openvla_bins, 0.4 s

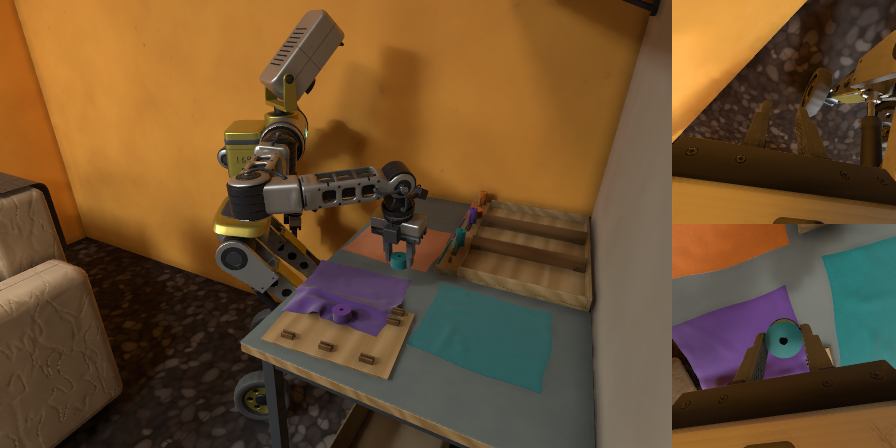R 146 78 944, 11 80 59, 86 22 -46, 41. L -178 56 1746, -8 83 56, 14 56 -82, 30. Base. Camera 1321, -1 -90 -44

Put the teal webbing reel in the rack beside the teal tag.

191 109 161 128 124 127 80 128 128 128 128 128 128 70 128 128 128
